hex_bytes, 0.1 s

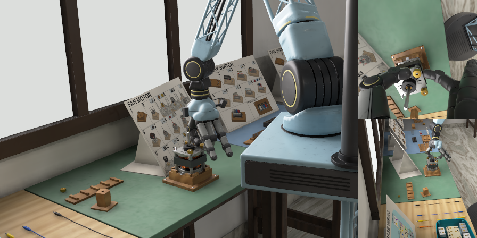R 47 606 1685, 0 100 0, 47 0 -88, 25, tips 0 -26 157, 30 120 161, 0 23 160, -30 123 159. Base. Camera 1524, -2 29 96, 100 6 0

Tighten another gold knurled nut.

800800800800800800E1B80081F8008008008008007DF801800800800800800800
